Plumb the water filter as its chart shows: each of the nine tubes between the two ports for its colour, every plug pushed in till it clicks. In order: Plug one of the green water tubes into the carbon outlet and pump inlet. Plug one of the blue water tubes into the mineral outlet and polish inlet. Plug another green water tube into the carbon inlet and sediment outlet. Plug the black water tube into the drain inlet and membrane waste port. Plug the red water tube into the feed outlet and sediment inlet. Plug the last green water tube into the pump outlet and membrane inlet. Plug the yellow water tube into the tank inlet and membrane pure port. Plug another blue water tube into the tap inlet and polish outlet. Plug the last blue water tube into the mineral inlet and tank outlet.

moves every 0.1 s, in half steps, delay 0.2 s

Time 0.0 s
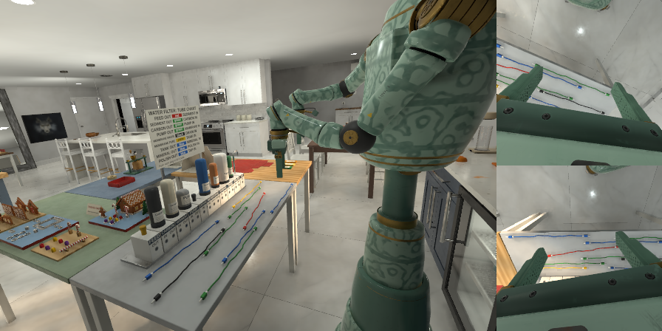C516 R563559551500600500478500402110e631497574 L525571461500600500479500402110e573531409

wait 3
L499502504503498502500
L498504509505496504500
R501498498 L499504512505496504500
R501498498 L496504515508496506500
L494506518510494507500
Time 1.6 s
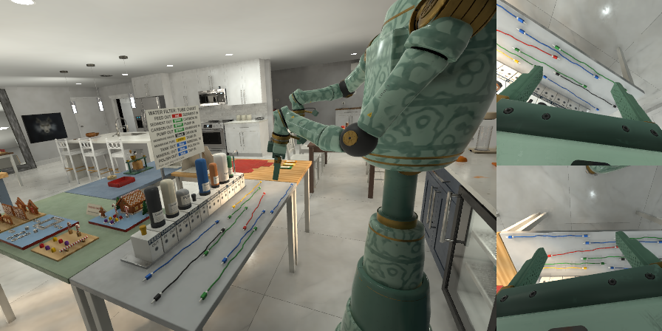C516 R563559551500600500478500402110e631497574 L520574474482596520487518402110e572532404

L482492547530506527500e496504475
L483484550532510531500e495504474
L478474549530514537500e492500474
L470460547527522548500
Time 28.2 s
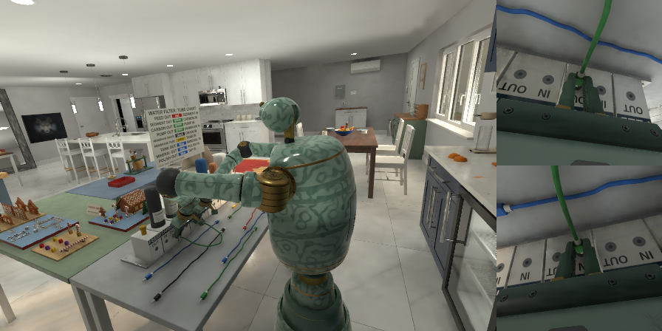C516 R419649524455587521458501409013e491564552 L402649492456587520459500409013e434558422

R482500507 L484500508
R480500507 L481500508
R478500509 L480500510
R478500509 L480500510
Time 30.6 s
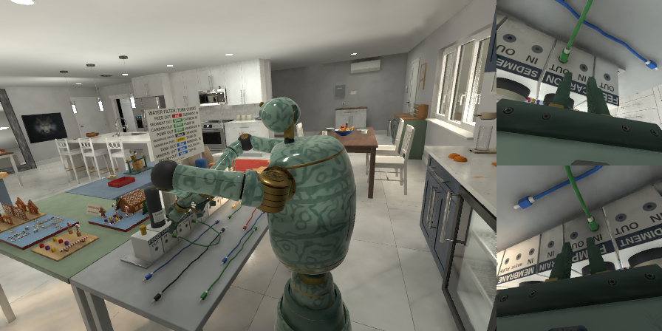C516 R423637529460586531439500421024e493554554 L401637484450586514479504402024e435550415

R525494524500536500500 L493492462504468501500
R524498521500536500500 L495498464506468502500
R523500520500536500500 L496500465505468504500
R522502517500536500500 L498502466503466502500
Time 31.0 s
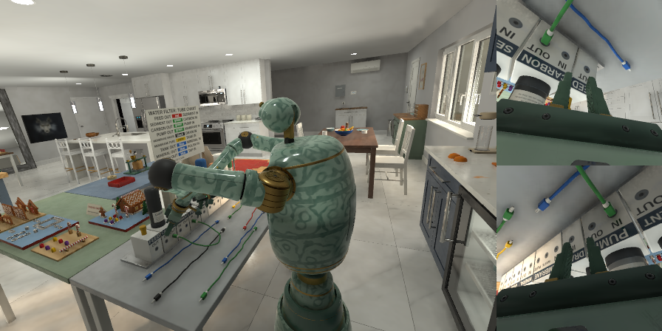C516 R429634535471587541417499444024e493551554 L399634473447585503507508401024e435548411

R521502516500536500500 L498502469504466501500
R520504513500536500500 L498504469504468501500
R520506510500536500500 L500506470506468502500
R518508509500536500500 L500508473506466502500
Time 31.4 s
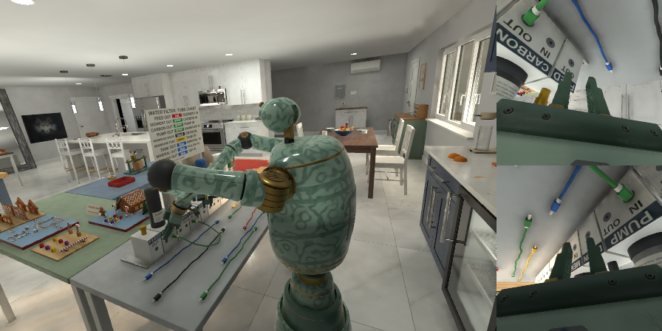C516 R433635539482587547406499466024e493552553 L399634467446584494528511405024e435548410

R520508507500536500500 L502508474503468502500
R520508507500536500500 L502508477503468502500
R519508504500536500500 L505508476506468502500
R517510500500536500500 L506510479506468502500
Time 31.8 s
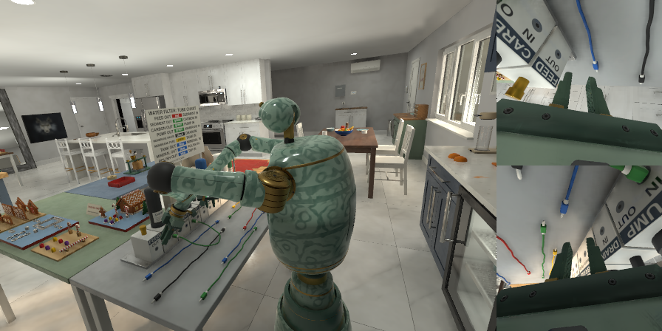C516 R437637541497587550400499496024e491554551 L399636460448584483553516417024e435550410

R516510499500536500500 L506510479504466501500
R516510499500536500500 L505510484504466501500
R514510498500536500500 L506510485503468502500
R512510497500532500500 L508510486503472502500
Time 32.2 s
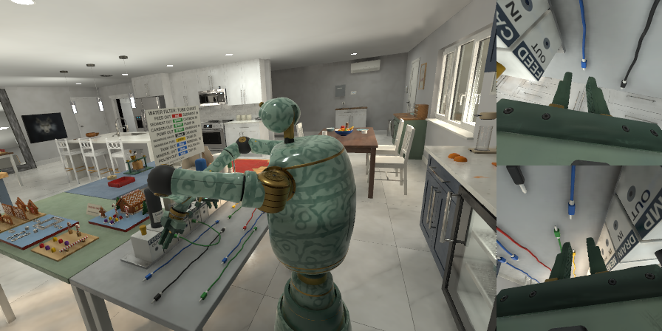C516 R441639542510587549403499524024e490557549 L400638455453584474572520433024e434552410

R511508496500526500500 L507508488504476501500
R510504497500518500500 L504504491504484501500
R507502498500512500500 L504502495502490501500
L502502497500494500500
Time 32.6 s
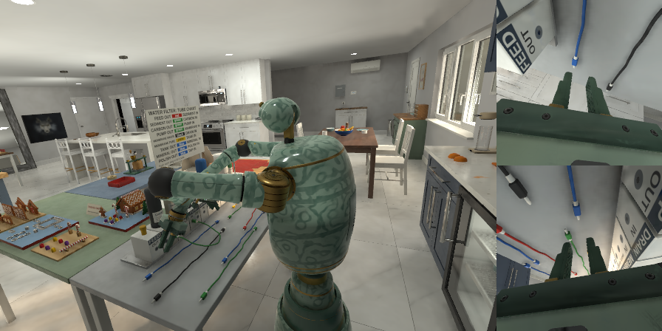C516 R443641541521587545410499544024e489560548 L401641452458585467583522450024e434554411

R500500500500502500500 L501500498500498500500
hold
hold
hold
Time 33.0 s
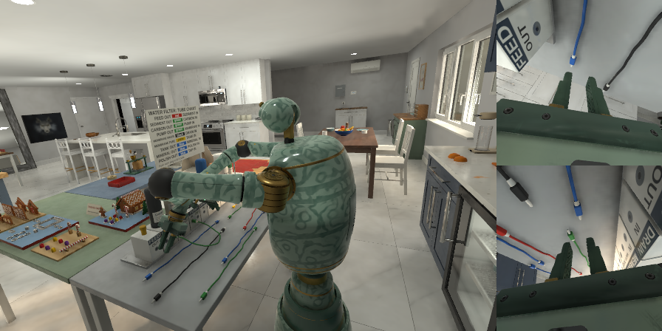C516 R443641541523587544413499548024e489561547 L402641452459585466585523453024e434555411

hold
L503498500
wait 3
B499503500
B496511500
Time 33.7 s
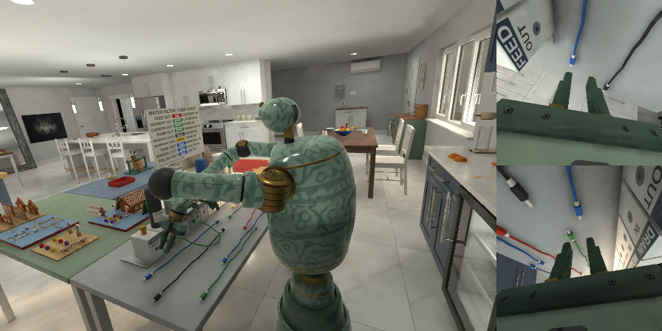C516 R443641541523587544412499548024e489561547 L402641452459585466585523453024e434555411

B494518500
B494519500
B497512500
hold
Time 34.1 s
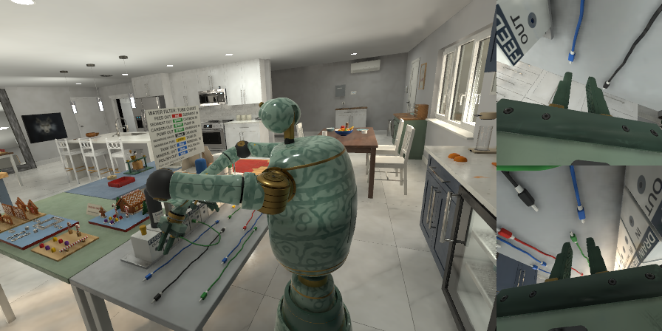C516 R443642537523587544412499548024e488561543 L402641448459584466585523453024e433555407

R502502507499500502500
hold
hold
R501498498
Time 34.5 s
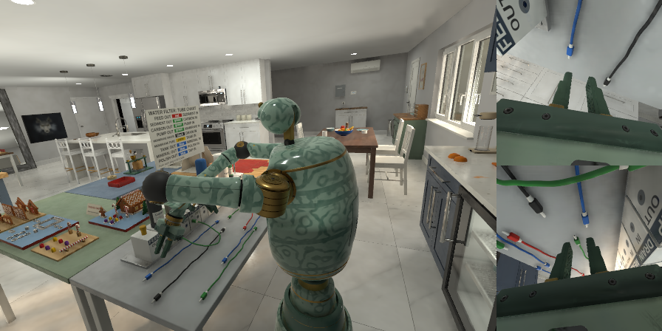C516 R442642534523587544412498548024e488561540 L401641445459584466585523453024e433555404

hold
hold
hold
hold
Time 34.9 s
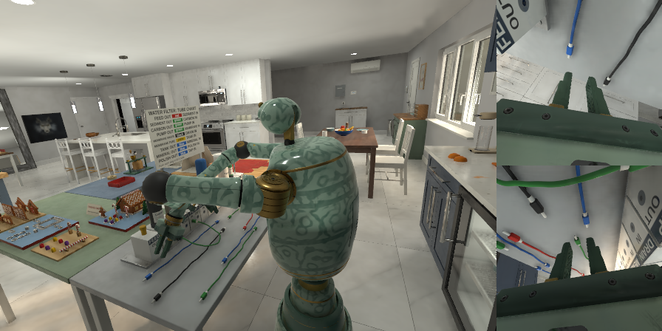C516 R442642534522587544412498548024e488561540 L401641444459585466585523453024e433555404

R501510506 L491510498
R500524513 L478524499
R496542522500502497500 L461542498498502499500
R494554528 L448554499
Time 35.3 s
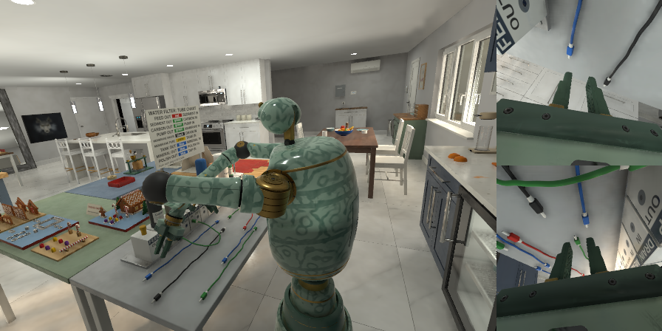C516 R442642534522587544412498548024e488562540 L401641444459585466585523453024e433555404

R497558528 L450558497
R499554524500500500500 L460556497501500498500
R501544516 L475546496
R502536507 L488536496
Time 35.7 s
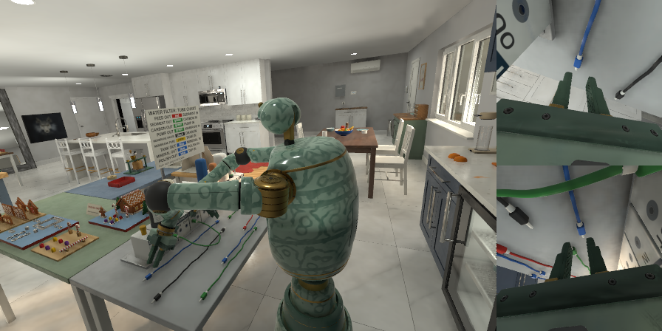C516 R441653540524587544413500549024e488570540 L390653444459585466585521452024e432564407

R503524502 L496524495
R502514501 L500514497
R502506501
hold
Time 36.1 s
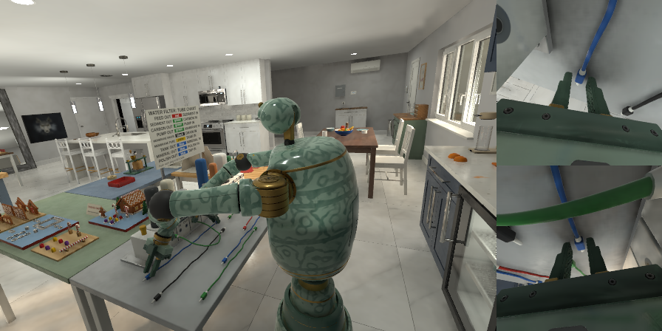C516 R442662542525587543413500549024e488577539 L387661443460585466585521452024e432571409

hold
hold
R501498498500500500476 L501500498500500500476
hold
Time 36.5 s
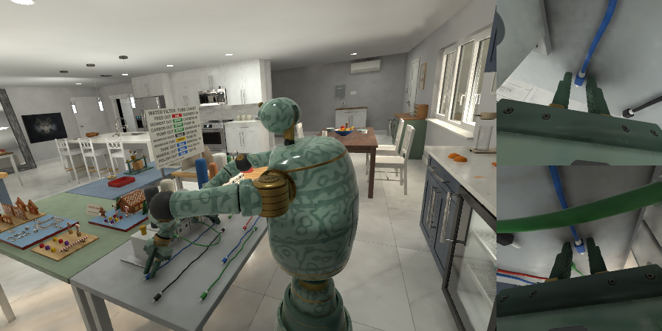C516 R442662542524587544413500549024e488577538 L386662443460585466585521452024e432572409

hold
hold
hold
hold
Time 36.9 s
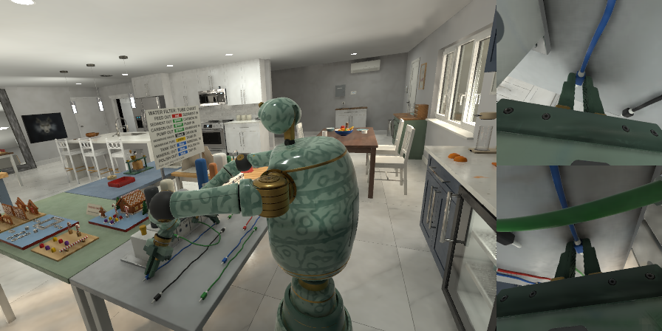C516 R442662542524587544413500549013e488577538 L387662443460585466585521452013e432572409

R505490496500496500500 L507494498500504500500
R512482491500490500500 L515486496497510500500
R524472485500482500500 L529474492497516500500
R537466478500478500500 L544468488497520498500
R549462472500472500500 L556464482497526498500
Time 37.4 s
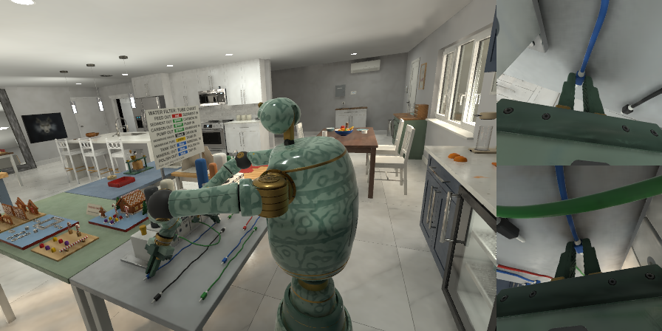C516 R443660541522587545410500544013e488575540 L389660442458585467582521447013e432570407

R552462467500466497500 L563462479496530499500
R550458467500464497500 L562460484494532498500
R541454468501464498500 L557458490492532497500
R531450476500464500500 L546452499494532498500
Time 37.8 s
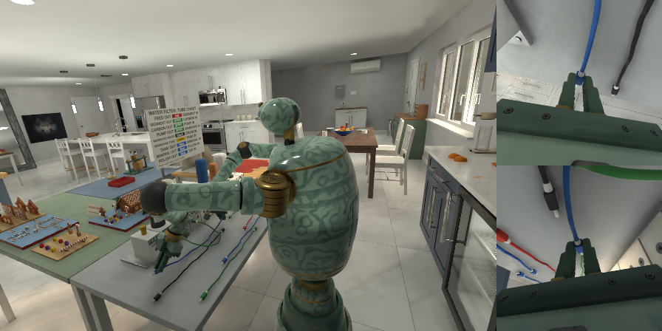C516 R454652534511587549402500522013e491563547 L401652439452584475570519431013e432561399

R520446483498464499500 L538448509494532498500
R513444492500464497500 L533446522494532498500
R507446500501464498500 L531448538494532498500
R503454512500464500500 L531452556494532498500
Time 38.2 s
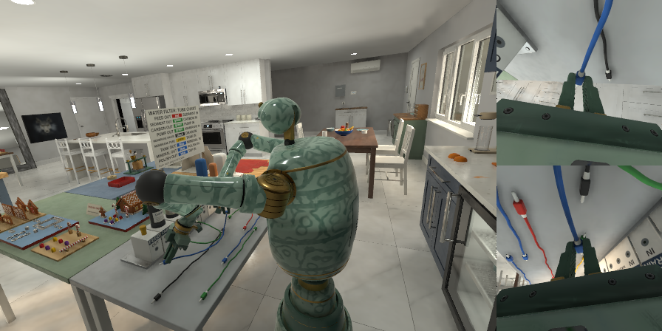C516 R460641530497587550400500495013e494552550 L410642439448584483551514415013e434551394

R502460521500464500500 L531458568494532498500
R500470530500464500500e536476535 L529470582497532498500
R495478534500464500500 L526480589497532498500
R488488536500464500500 L524488595496532499500
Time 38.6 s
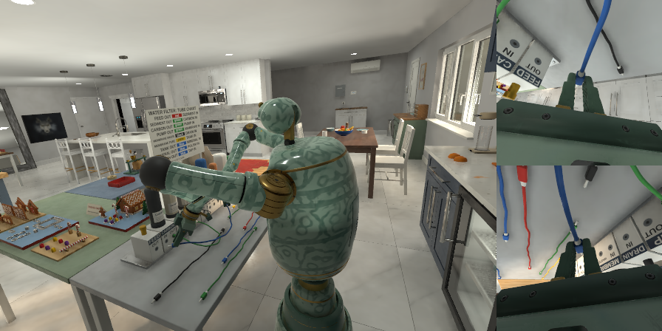C516 R460631533483587547405500468013e500541555 L416632452446584492529510405013e436543399

R484494535500464500500 L523492600496532499500
R479496534500464500500 L522496601497534498500
R476498535500464500500 L521498603497534498500
R473498532500464500500 L521498603496532499500
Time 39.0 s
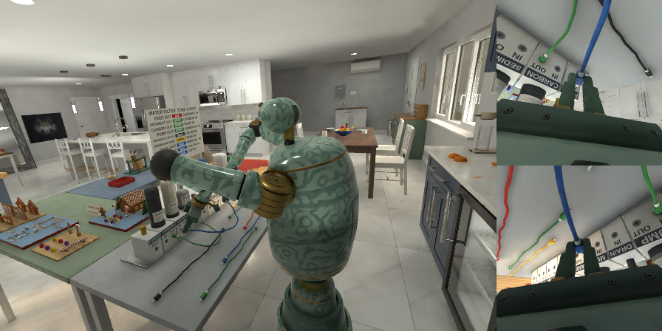C516 R457629540472587541418500443013e509538563 L421630474447585502506506400013e437541413

R473498530500464500500e534516535 L521500603496532499500
R475498526499464502500e537526540 L525500604497532498500
R480498523500466503500e535528536 L528500603497532498500
R484498518502470501500e532526531 L528498593498530499500
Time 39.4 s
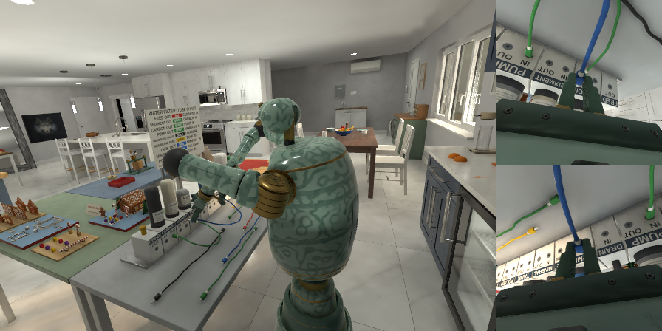C516 R452629547462587532436500423013e515540570 L425630496450586511481502402013e440543429

R488498513500474500500e528522526 L527500578498526499500
R491500508500480500500e518514516 L518498556498518499500
R494498505500488500500e511504508 L514498535500510500500
R499500502500494500500e505502504 L506500515
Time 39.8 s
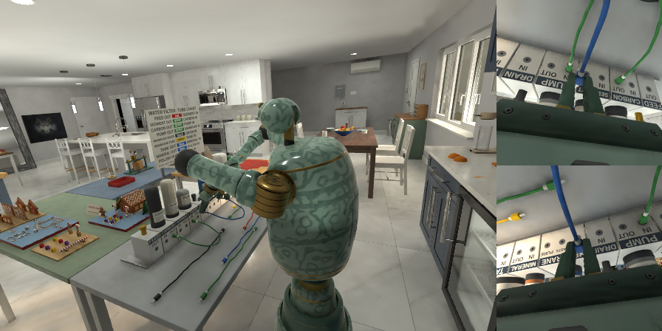C516 R448629551455587523455500411013e522546577 L431630516454587519462500408013e445548441

Re502500501 L500500503500502500500
hold
hold
hold
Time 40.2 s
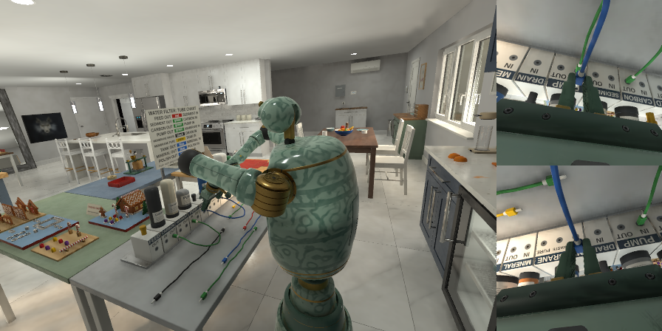C516 R448629552455587521459500409013e524546578 L432630519455587521458500409013e447548444

hold
hold
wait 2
L498500499
hold
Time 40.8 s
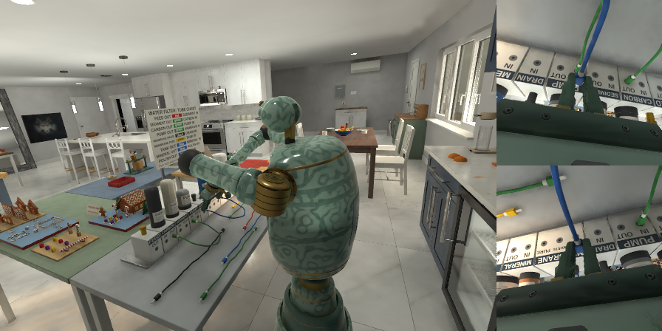C516 R448629552455587521459500409013e524546578 L432630519455587521458500409013e447548444

hold
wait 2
B500498500
B500493500
B500486500
